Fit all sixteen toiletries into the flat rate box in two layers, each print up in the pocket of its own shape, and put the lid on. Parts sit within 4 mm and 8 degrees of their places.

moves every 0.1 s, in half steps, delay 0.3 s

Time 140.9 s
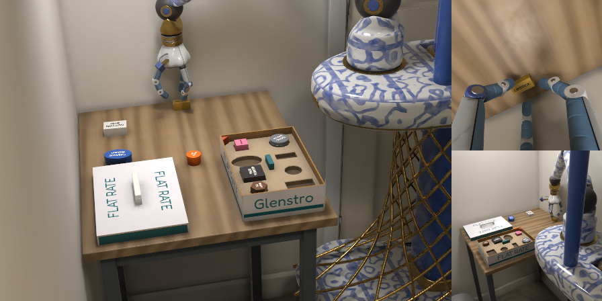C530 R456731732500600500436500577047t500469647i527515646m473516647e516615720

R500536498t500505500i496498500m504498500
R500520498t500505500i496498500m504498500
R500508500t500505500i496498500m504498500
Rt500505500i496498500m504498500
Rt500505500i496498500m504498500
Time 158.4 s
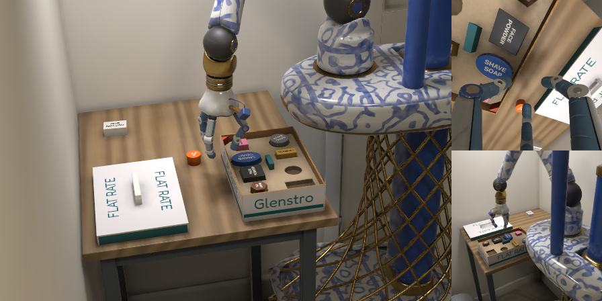C530 R486718630493600497401492485057t500463646i532518646m468518646e519589669

R481502519500496500500t500494500i505503500m495503500
R456504541502490500500
R434506564502480500500
R418510579502472498500
R411512587502468498500i501501500
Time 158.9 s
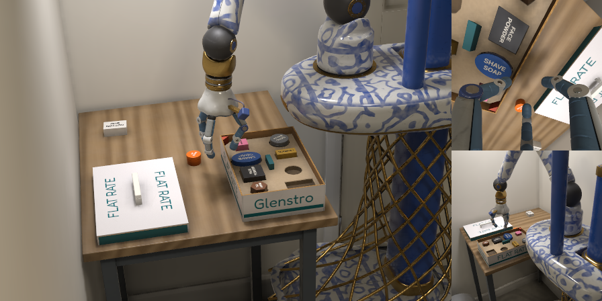C530 R483718633493600497402492483062t500460646i534519646m466520647e516589672

R409514589504464500500
R409514589504458500500
R407514587504456500500
R407514589504456500500
R409514587504456498500
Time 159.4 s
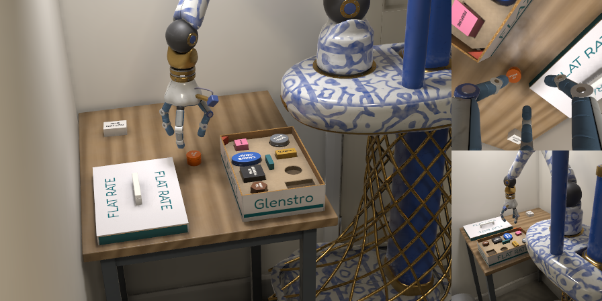C530 R463721652495600498409495459068t500457646i536521646m464521646e506596687

R409516587502456498500e466568564
R409518587502458500500e469574558
R411518587502464500500
R414516581502468500500
R426516568502474502500
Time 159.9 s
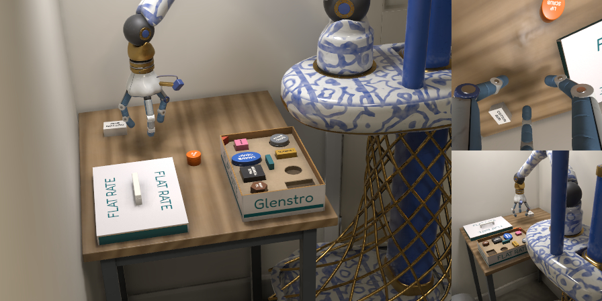C530 R438725676499600499434498425069t500457646i537521646m464521646e496612705

R439514558502482502500
R458510538502488502500
R473508524502492502500
R485504511
hold
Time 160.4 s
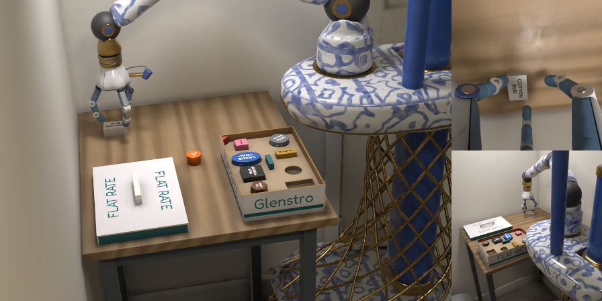C530 R417729697501600499456500410069t500457646i537521646m464521646e489632713

hold
hold
hold
hold
R500498498
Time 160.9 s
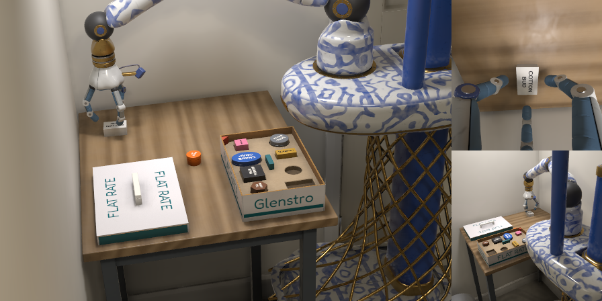C530 R413730701500600500459500409069t500457646i537521646m464521646e487637712

hold
hold
hold
R500522500t500504500i496497500m504497500
R502540500
R502538500t500504500i496498500m504497500
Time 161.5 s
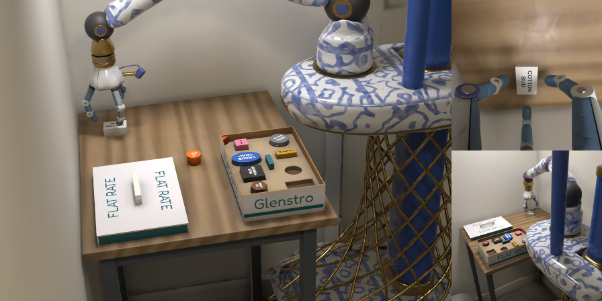C530 R413730700500600500459500409069t500457646i537521646m464521646e487636712

R500520500t500504500i496498500m504498500
R500508498t500504500i496498500m504498500
Rt500504500i496498500m504498500
R500500500t500504500i496498500m504498500
Rt500504500i496498500m504498500
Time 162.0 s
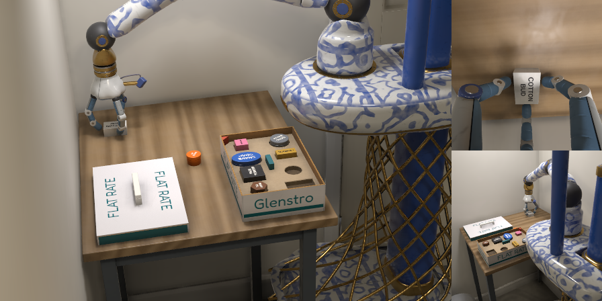C530 R413737700500600500459500409056t500463646i531518646m469518647e486641711

Rt500504500i496498500m504498500
R502496500t500501500i500499500m500499500
R504474498t500502500i496497499m504498499
R512452491498500500500t500505498i492495497m508495497
R536440470t500506498i491495497m509495497
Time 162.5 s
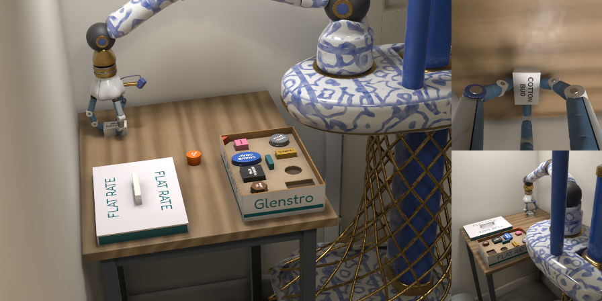C530 R413737700500600500459500409048t500468646i527516647m473516647e486641711

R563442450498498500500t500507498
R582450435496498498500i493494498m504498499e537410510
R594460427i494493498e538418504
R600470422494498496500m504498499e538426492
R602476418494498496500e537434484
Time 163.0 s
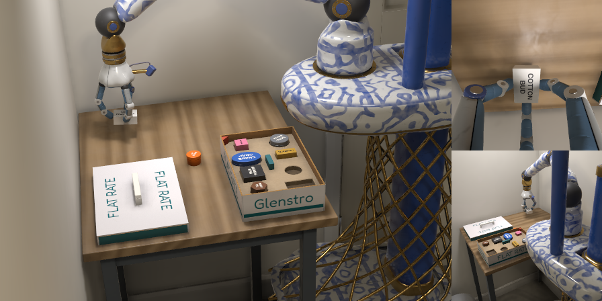C530 R423725692499600499460499408042t500469646i525516646m478513645e491626713

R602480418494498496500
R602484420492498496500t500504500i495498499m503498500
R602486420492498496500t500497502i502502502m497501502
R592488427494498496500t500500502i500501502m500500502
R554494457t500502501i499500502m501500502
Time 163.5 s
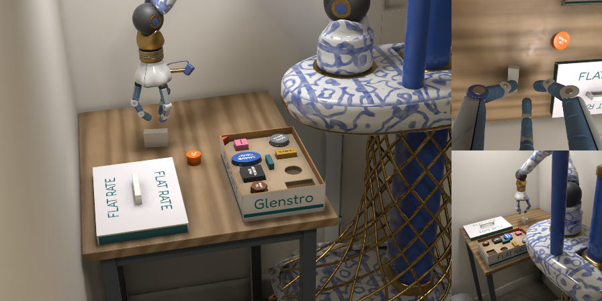C530 R452717669500600493461494408028t500475644i519510644m482510644e503602709

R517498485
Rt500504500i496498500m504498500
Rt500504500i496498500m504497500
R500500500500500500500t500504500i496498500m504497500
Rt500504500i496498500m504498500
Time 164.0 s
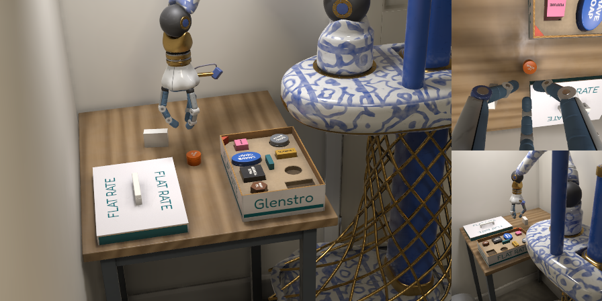C530 R465716659501600491462492408027t500477646i518510647m483510647e507597704

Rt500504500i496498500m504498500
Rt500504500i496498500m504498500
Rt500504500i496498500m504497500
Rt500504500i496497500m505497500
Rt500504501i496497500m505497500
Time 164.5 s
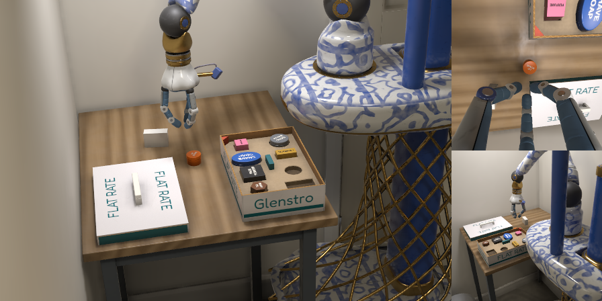C530 R465716659501600491462492408012t500484646i512507647m489506647e507597704

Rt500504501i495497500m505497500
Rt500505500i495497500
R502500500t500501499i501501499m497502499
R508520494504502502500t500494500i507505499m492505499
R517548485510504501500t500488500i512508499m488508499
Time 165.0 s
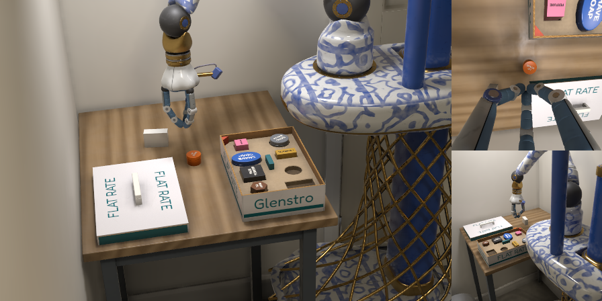C530 R465716659501600491462492408001t500489647i508504647m494503648e507597704

R521562481512506501500t500484500i515509500m485509500
R519560483512506501500t500483500i516509500m484510500
R514538491508504502500t500485500i514508500m486508500
R506514496t500491500
hold
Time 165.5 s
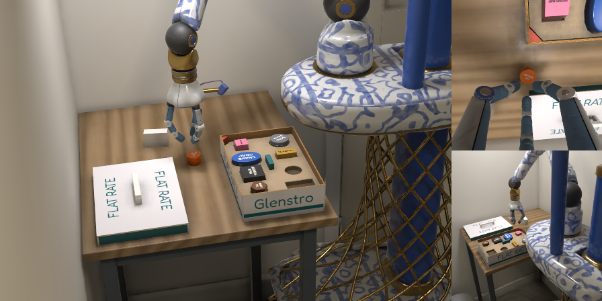C530 R468726656500600498459498409029t500476647i519511646m481511646e503599697

hold
R500522500t500502500i499499500m501499500
R502542502t500506500i496498500m504498500
R500536500
R500520500t500506500i496498500m504498500
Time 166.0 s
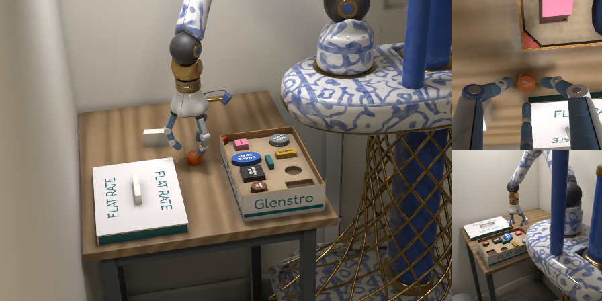C530 R469731655500600500458500409054t500465647i531518646m470518647e501602691

Rt500506500i496498500m504498500
R500502500t500506500i496498500m504498500
Rt500506500i496498500m504497500
Rt500506500i496497500m504497500
Rt500506500i496497500m504497500
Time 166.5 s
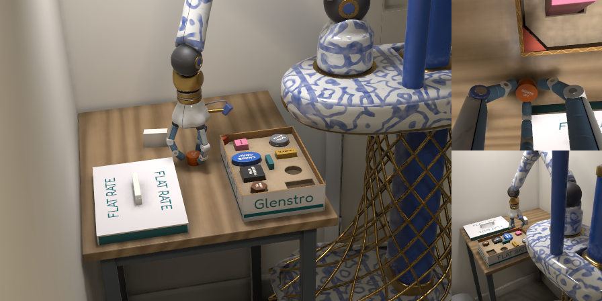C530 R470737656500600500458500409039t500475647i525514646m476514647e498606689

R500494500t500502499i498499499m502499499
R502474500500502500500t500505497i494497497m506496497
R506450498t500508496i490494495m511494495
R525428487t500509496i489493495m512493495
R547420473500502500500
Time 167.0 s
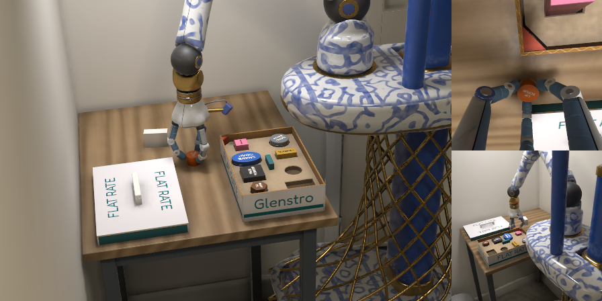C530 R470736655500600500458500409034t500478647i523513647m477513647e498605689

R572430458500504498500i490494496
R591446447500504498500e555452477
R601464442502504498500
R603476442500504498500
R605488438500504498500
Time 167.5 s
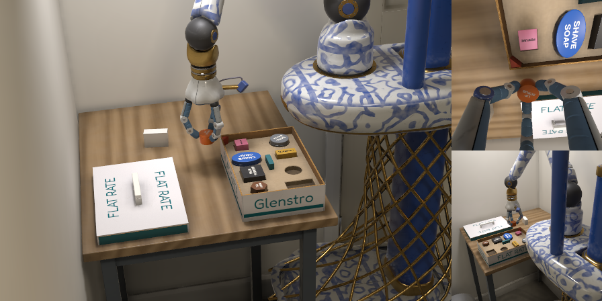C530 R484716647499600500455499411032t500479646i522513646m478513646e514589687

R607494438500506498500
R605500440
R597504444500504498500
R581508453
R566510462
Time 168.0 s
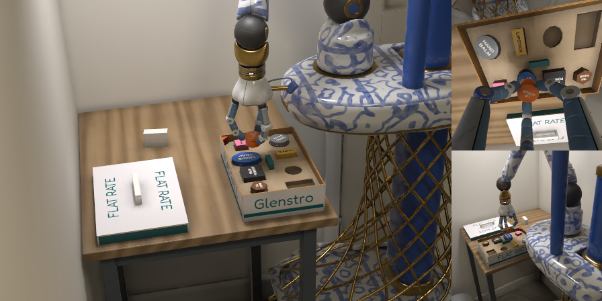C530 R512713631499600500451500413032t500479646i522513646m478513646e526583674

R547510473
R531508484498502498500
R516504493
hold
hold
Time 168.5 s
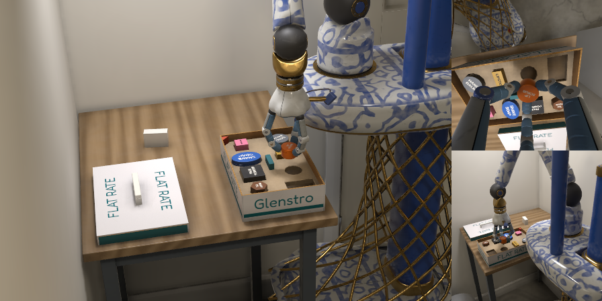C530 R528715621500600500450500414032t500479646i522513646m478513646e530583664

hold
R500526500500500498500
R500550502
R500546502502500498500
R502530502
R502522502
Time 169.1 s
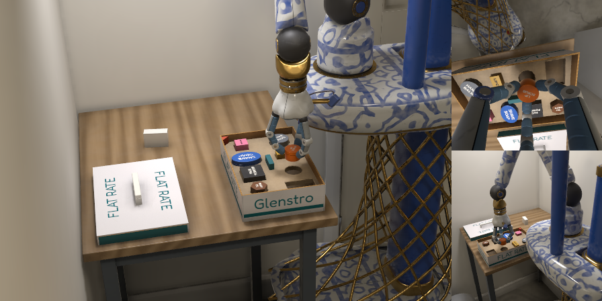C530 R529718621500600500449500414032t500479646i522513646m478513646e529585662

R500518500
R500510500
hold
Ri489495496m510492495
hold
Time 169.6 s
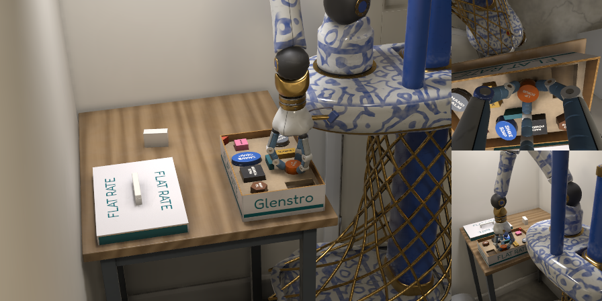C530 R529727621502600501449501414032t500479646i522513646m478513646e526590654

Rt500506497i492497497m508494496
Rt500502499i497499499m503498499
Rt500499500i501500500m500501500
Rt500499500i501500500m499501500
Rt500498500i501501500m498501500
Rt500498500i502501500m497501500
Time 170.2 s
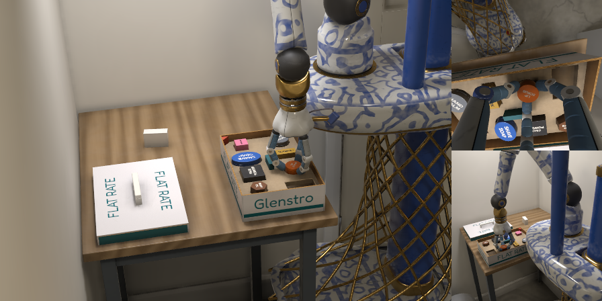C530 R529727621501600501450501414032t500478646i522513646m478513646e527590654

Rt500498500i502501500m497501500
Rm496502500
R498498500i499500500
R498484500i498499500m496502501
R498468500m496501501e498484532
